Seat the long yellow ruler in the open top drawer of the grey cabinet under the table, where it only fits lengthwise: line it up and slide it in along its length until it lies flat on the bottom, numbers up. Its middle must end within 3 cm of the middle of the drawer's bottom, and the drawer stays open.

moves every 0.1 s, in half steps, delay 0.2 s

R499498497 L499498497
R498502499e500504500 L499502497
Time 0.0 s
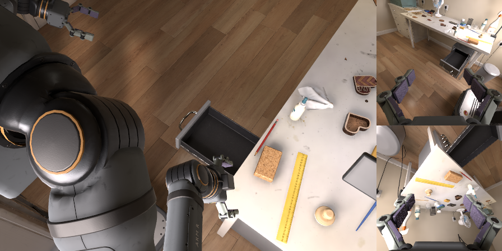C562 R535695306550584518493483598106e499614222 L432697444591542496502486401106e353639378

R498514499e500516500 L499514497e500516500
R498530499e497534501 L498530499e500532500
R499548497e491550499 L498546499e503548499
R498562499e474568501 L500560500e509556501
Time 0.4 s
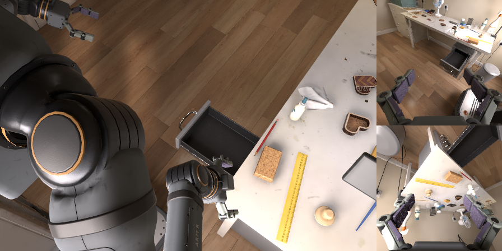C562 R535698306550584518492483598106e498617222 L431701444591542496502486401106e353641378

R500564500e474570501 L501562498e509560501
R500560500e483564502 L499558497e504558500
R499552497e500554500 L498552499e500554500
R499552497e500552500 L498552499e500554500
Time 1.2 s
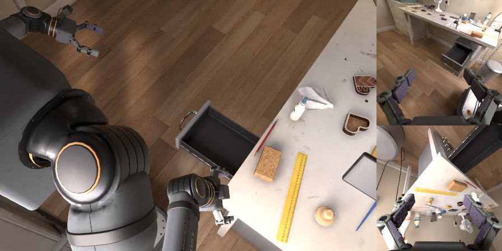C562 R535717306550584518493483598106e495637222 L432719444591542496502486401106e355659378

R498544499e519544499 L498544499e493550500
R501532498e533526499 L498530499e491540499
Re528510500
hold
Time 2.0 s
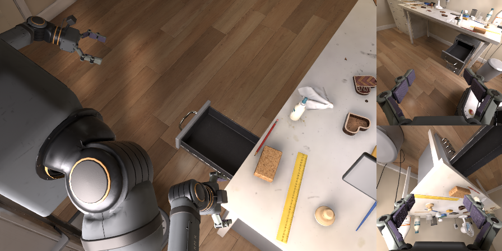C562 R535725306550584518492483598106e498645222 L431727444591542496502486401106e353668378

R514504504504508505500
R529510510510518510500
R542514515514528515500
R550516517518534517500
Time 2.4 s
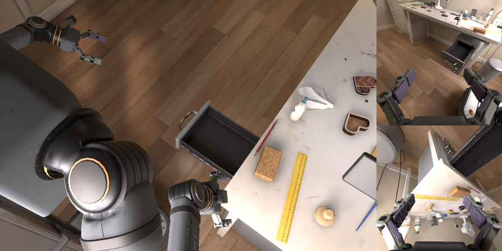C562 R537726307549585518497481598106e501645223 L431727444591542496502486401106e353668378

R551512520519536518500
R552510521520538521494
R552508519520538521500
R553506517520538521488
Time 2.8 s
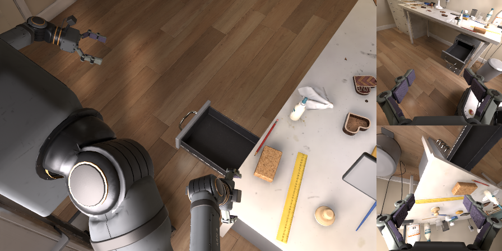C562 R546729311543589518522471593104e511644227 L432727444591542496502486401106e353669378

R552504514520538521500
R550502513520538521492
R550502513521538524500
R550502513522536522490
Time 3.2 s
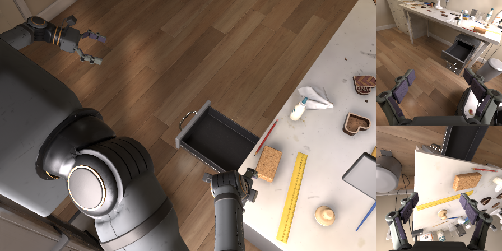C562 R555730314536591520546465581087e521640231 L432727444591542496502486401106e353668378

R550500513522536522500
R551500511522536522490
R551496511522538522500
R551496509523538520492
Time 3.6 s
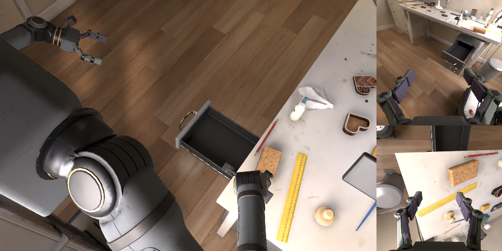C562 R563730316529593524565463567074e526637234 L432727444591542496502486401106e353668378

R549494508523538520500
R546494504524536519494
R546494504524536519500
R546494504524536519496
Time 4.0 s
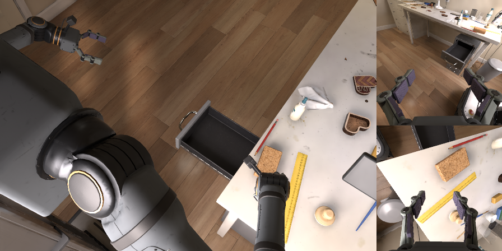C562 R572730317522592531583465543062e529635236 L432727444591542496502486401106e353668378

R545494506524536519500
R544494505524536519500
R544494505525536517500
R544494505527536518500
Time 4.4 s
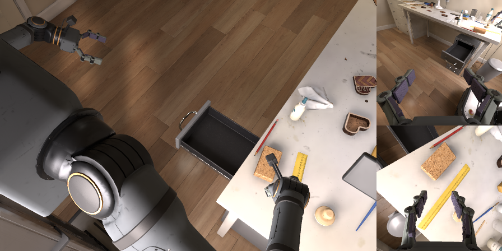C562 R580729318520590540594471520058e530636237 L432727444591542496502486401106e353668378

R545496506527536518500
R544500505527536518500
R543506506527536518500
R540514507527536518500
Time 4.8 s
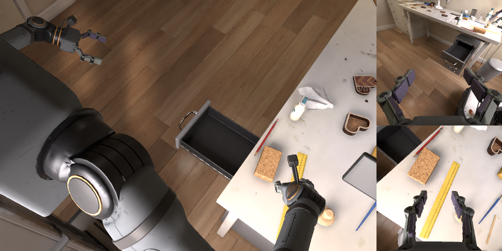C562 R587729319519586548598479498058e528641239 L432727444591542496502486401106e353668378

R538528510528536516500
R536542514526534515500
R530558520522530513500
R524566526519524511500
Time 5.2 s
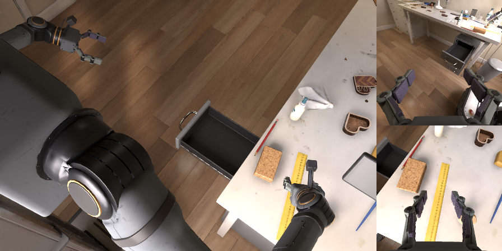C562 R594733321521580557597491476058e525651243 L432727444591542496502486401106e353668378

R514566527512518507500
R508558523507512504500
R502538513502508501500
R500518504
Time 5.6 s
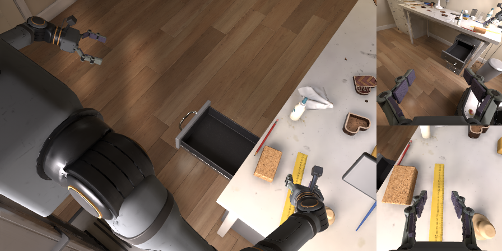C562 R598744325524576561593500464058e521664255 L432727444591542496502486401106e353668378

hold
hold
hold
hold
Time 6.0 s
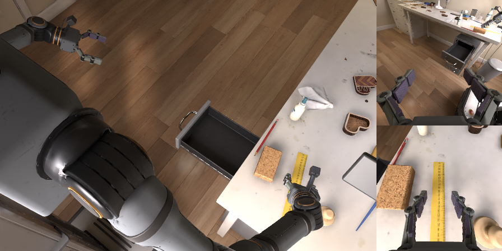C562 R598746326525575561593500462058e521665257 L431727444591542496502486401106e353668378

hold
R498496499
R497496498
hold
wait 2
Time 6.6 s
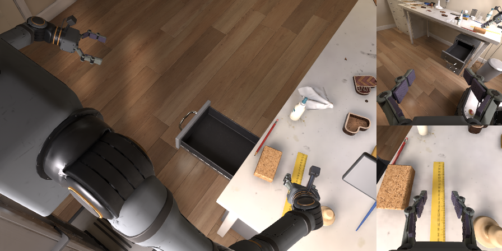C562 R598746326525576561593500462058e520665256 L432727444591542496502486401106e353668378

R502502501502500501494
R502508504502498501492
R501512503
R499512502
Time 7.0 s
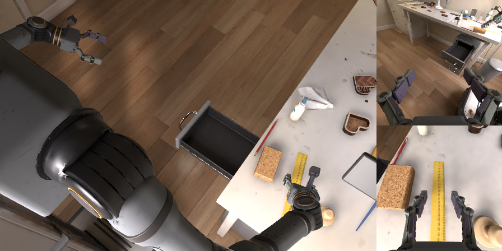C562 R598747326524575561593501463050e521666257 L432727444591542496502486401106e353668378

R498508499
hold
hold
R498500499500500500460
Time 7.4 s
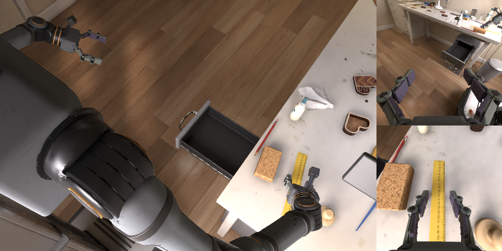C562 R598748327524575561593500463050e521666259 L432727444591542496502486401106e353668378

R498500499500500500460
R498500499500500500460
hold
R498500499499500502460
R498502499499500502466
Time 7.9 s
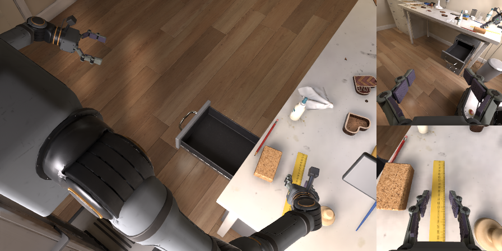C562 R598748326524575562593500463033e520666259 L431727444591542496502486401106e353668378

R498500499
R498486499
R499470497
R499444497
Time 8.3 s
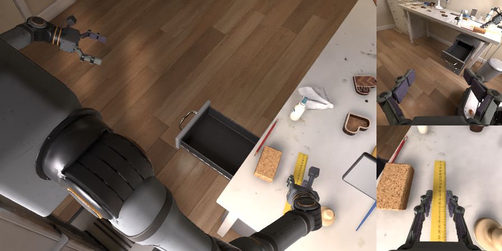C562 R598748327524575561593500463033e521666259 L431727444591542496502486401106e353668378

R500430496
R497444498
hold
R497490501
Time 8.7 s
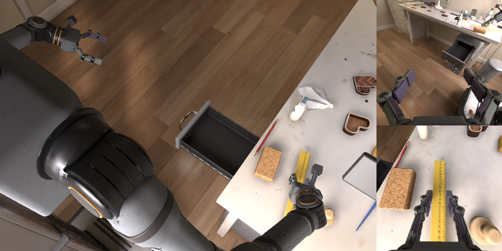C562 R598739326524576561593500463033e522661252 L432727444591542496502486401106e353668378

hold
hold
R492490518497510501500
R484482539495522501500
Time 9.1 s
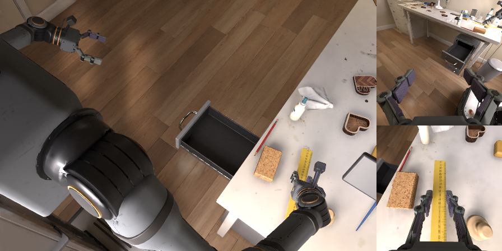C562 R598738326524576561593501463033e522660251 L432727444591542496502486401106e353668378

R474474561494534503500
R468470571494542503500
R462470573495546504500
R462474570496550502500
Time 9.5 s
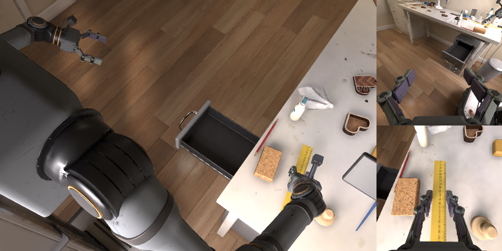C562 R595735333530578555588501452033e520663252 L432727444591542496502486401106e353668378

R461478563496550502500
R461484559497552501500
R462484554497550501500
R459486550497552501500
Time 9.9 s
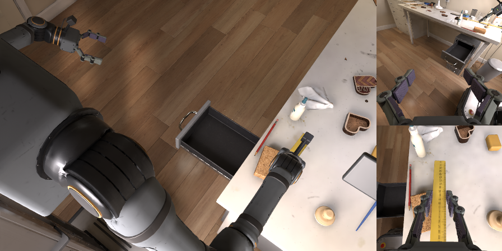C562 R589732345542580543571501430033e513672260 L432727444591542496502486401106e353668378

R457484547498550503500
R455484546497550505500
R454486543497550505500
R453486542498550508500
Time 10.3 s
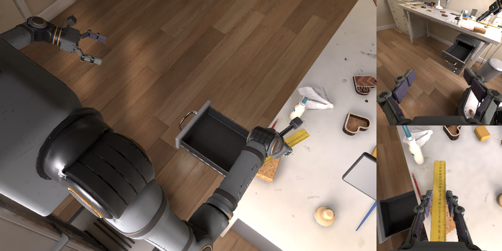C562 R582729353552581528547500412033e502680274 L432727444591542496502486401106e353668378

R453488542497548510500
R453486542497548512500
R451486541497548512500
R449486540499548513500
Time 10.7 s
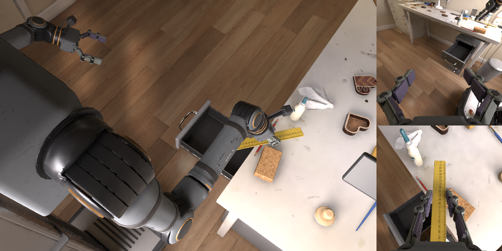C562 R573727362553584510517500401033e494683291 L431727444591542496502486401106e353668378

R447486539501548514500
R449486540501546514500
R448486542503546515500
R450484543504546516500
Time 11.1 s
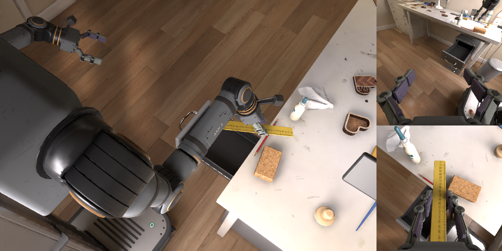C562 R566725368548588497492501400033e490681306 L431727444591542496502486401106e353668378

R450484543506546517500
R450484543506546517500
R452486539507544516500
R456486537505542515500
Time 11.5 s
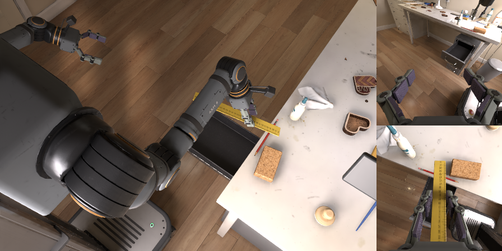C562 R557723375538592487466501406033e489677317 L431727444591542496502486401106e353668378

R461488531506536513500
R469488526506528510500
R479492516505518507500
hold
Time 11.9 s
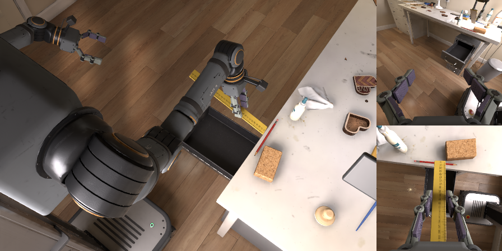C562 R550721382527595482444500417033e491673324 L431727444591542496502486401106e353668378

hold
R499500497500500500500
hold
hold
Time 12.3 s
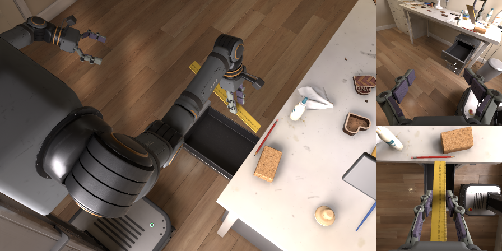C562 R548720384523596482439500420033e491672325 L431727444591542496502486401106e353668377

hold
R500502496 L501502498
R500510496e502514501 L501510498e502516501
R502522497e502526501 L501522498e502528501
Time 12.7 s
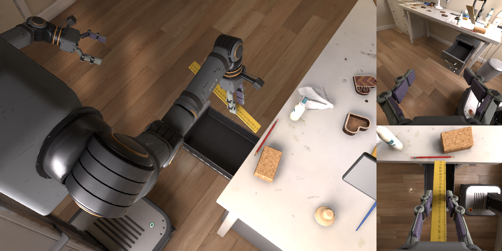C562 R548721384524595482440500420033e491672325 L431728444591542496502486401106e353668378

R501534498e503538502 L499534497e499540502
R501544498e503544502 L499544497e502548501
R499554497e502550501 L499554497e506554501
R499564497e503554499 L502564497e512560500
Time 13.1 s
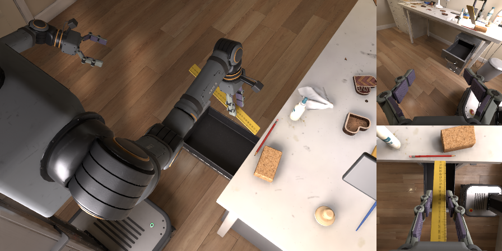C562 R548726384524595482440500420033e491678325 L431733444591542496502486401106e353674378

R499562497e502554501 L502560497e509560501
R501560498e502554501 L501558498e506558501
R501554498e502554501 L499552497e502556501
R501552498e502554501 L499552497e502556501
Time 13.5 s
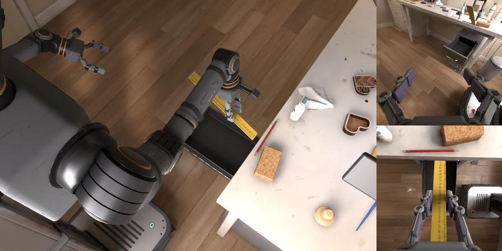C562 R548738384524595482440500420033e491687325 L432745444591542496502486401106e354684377

R499552497e502554501 L499552497e502556501
R499554497e502554501 L501552498e503556502
R499552497e502554501 L501550498e503556502
R501554498e502552501 L501552498e503556502
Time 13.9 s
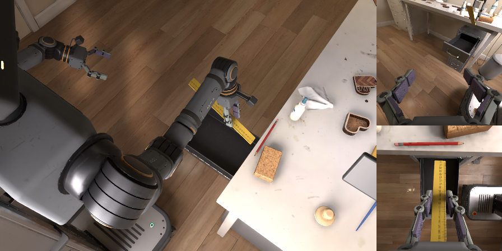C562 R548746383524595482440500420033e491696325 L431753444591542496502486401106e354693378

R501550498e502552501 L499550497e502554501
R501552498e502552501 L499552497e503554502
R499550497e502552501 L499550497e502554501
R499552497e502552501 L501552498e503554502
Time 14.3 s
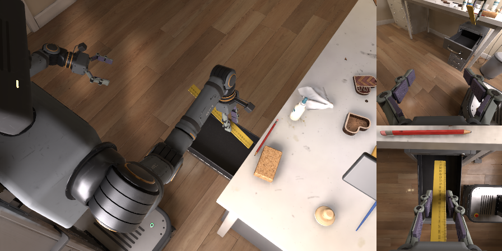C562 R548755384524595482440500420033e491705325 L431762444591542496502486401106e354702378

R499550497e502552501 L501548498e502554501
R501550498e502552501 L501550498e502554501
R501550498e502552501 L499548497e500554500
R501552498e502552501 L499552497e502556501
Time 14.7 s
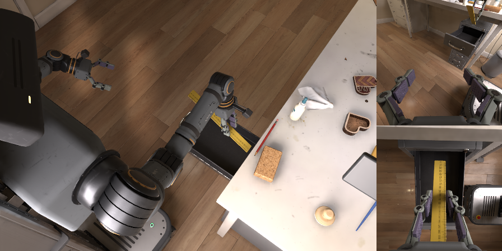C562 R548764383524595482440500420033e491714325 L432771444591542496502486401106e354711378

R499552497e502552501 L499550497e502554501
R499550497e502552501 L501550498e503554502
R499550497e502552501 L501550498e503554502
R501550498e502552501 L501550498e502554501
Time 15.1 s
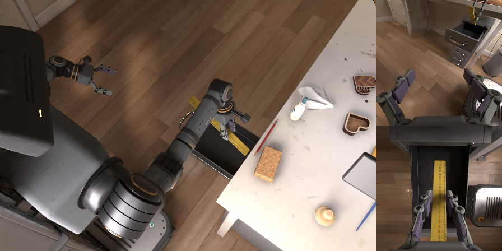C562 R548773383524595482440500420033e491723325 L431780444591542496502486401106e354720378

R501550498e502552501 L499550497e502554501
R501546498e502552501 L499544497e497552501
R499538497e501552503 L498538499e493548500
R499528497e501540503 L500526500e495536501
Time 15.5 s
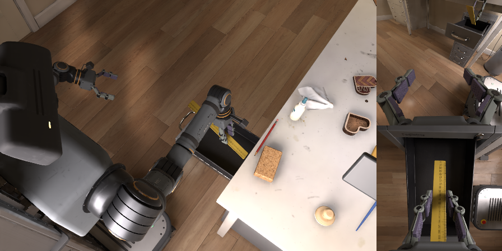C562 R548781383524595482440500420033e491732325 L432788444591542496502486401106e354729378

R498516499 L501516498
hold
hold
hold
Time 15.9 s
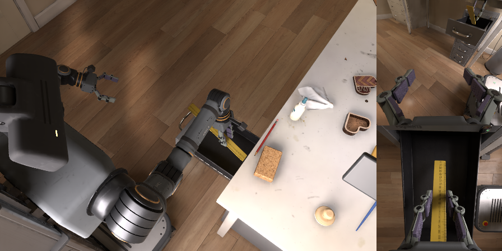C562 R548785384524595482440500420033e491737325 L432792444591542496502486401106e353733378

R503500495 L498498499
R514504485499500497500
R527508474498500496500
R537510464493500489500
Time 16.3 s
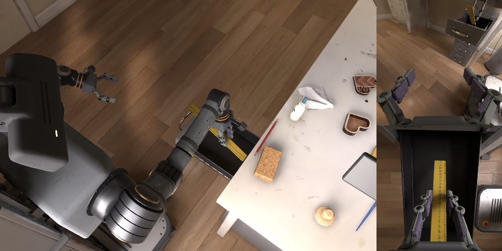C562 R549785383524595482440500420033e491737325 L431792444591542496502486401106e353733378

R545510459488500484500
R544508461484500479500
R541508466482498476500
R535516472482498476500 L501498498
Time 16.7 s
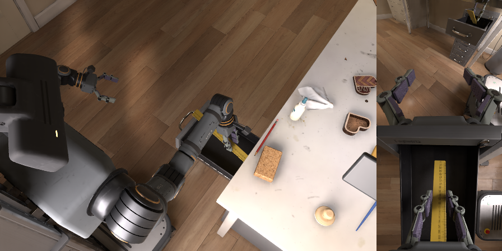C562 R555787377531592476440500420033e493739323 L431792444591542496502486401106e353733378

R528528479482500476500
R517540487482500476500
R506546497485500475500
R498550503487498479500
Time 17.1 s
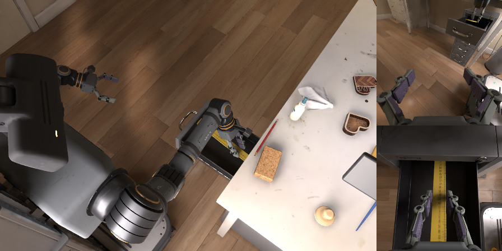C562 R561792373543584466440499420033e493738324 L431792444591542496502486401106e353733378

R494552506491498483500
R495550504493500492500
R496544502498500496500
R497530501
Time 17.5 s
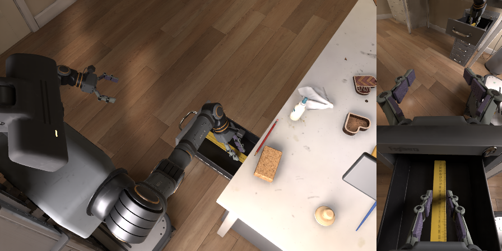C562 R560800374552576461440500420033e493735327 L431792444591542496502486401106e353733378

R498518499
hold
hold
hold
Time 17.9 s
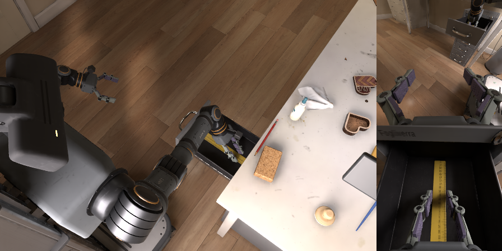C562 R560804374553575460440500420033e494734329 L431792444591542496502486401106e353733378

R499502497502500501519
hold
hold
hold
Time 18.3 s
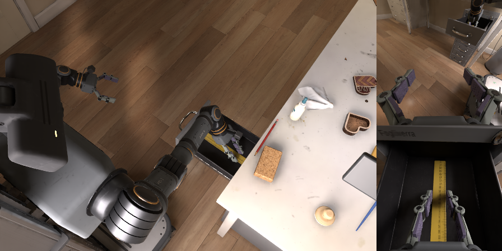C562 R560804374553575461440500420038e494734329 L431792444591542496502486401106e353733378

R499500497500500500500
R499500497
R499494497
R498470499504500505500
R496438500507500511510
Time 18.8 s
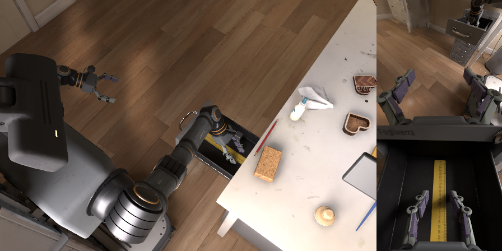C562 R560805374553575461440500420052e494734329 L431792444591542496502486401106e353733378

R493406500516500521500
R490390501521500528540
R492380502523500532535
R491378504521500531537
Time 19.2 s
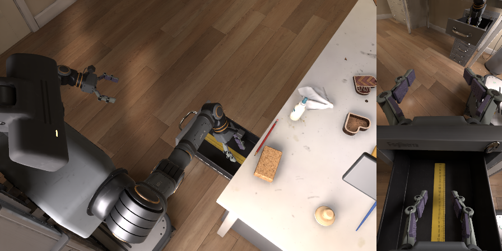C562 R559795374547581465440500420064e491738324 L431792444591542496502486401106e353733378

R494386503515500522500
R491404504
R495438501
R497468501
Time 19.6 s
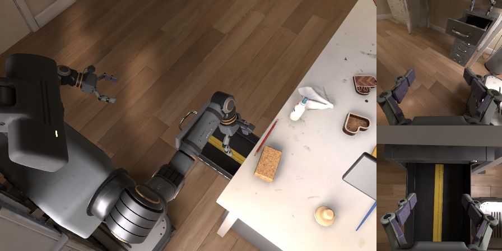C562 R557773375533591476440501420106e493738323 L431792444591542496502486401106e353733378

hold
hold
hold
hold
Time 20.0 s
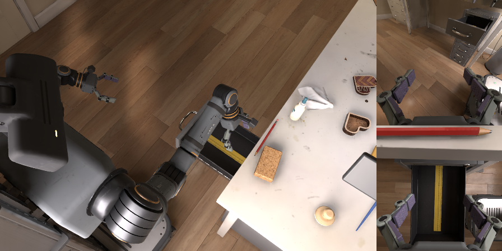C562 R557770376532591476440500420106e494737325 L432792444591542496502486401106e353733378

hold
hold
hold
hold
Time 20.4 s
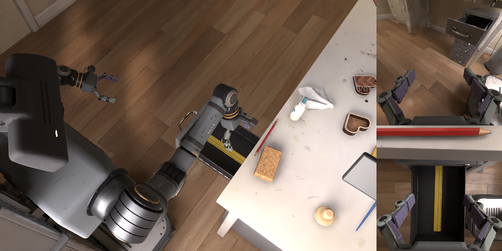C562 R557770376532591475440500420106e494737325 L431792444591542496502486401106e353733378

hold
hold
hold
hold
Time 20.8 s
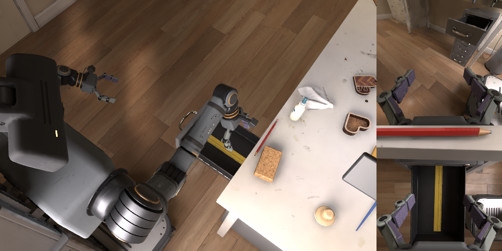C562 R557770376532591475440500420106e494737325 L431792444591542496502486401106e353733378

done
